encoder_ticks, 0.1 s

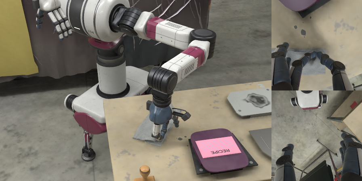R joints 170 0 70 86 -30 -84 -20, 454 78 273, 0 0 -100, 0 100 0, 126, tips 0 -75 145, 23 74 147, 0 74 147, -23 74 147. L joints 164 89 41 91 90 94 7, 493 606 23, 0 1 -100, 100 9 0, 0, tips 0 9 145, 23 -81 144, 0 -7 148, -23 -81 143. Torso joints 100. Camera 1199 1019 800, -66 -48 -58, -58 82 -2
3981,2053,2842,3022,1710,1094,1822,126,0,-75,145,23,74,147,0,74,147,-23,74,147,3917,3062,2517,3086,3077,3121,2125,0,0,9,145,23,-81,144,0,-7,148,-23,-81,143,100

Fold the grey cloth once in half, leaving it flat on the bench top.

3981,2053,2842,3022,1710,1094,1822,126,0,-75,145,23,74,147,0,74,147,-23,74,147,3917,3062,2517,3086,3077,3121,2125,19,0,21,145,23,-99,132,0,-19,147,-23,-99,132,100
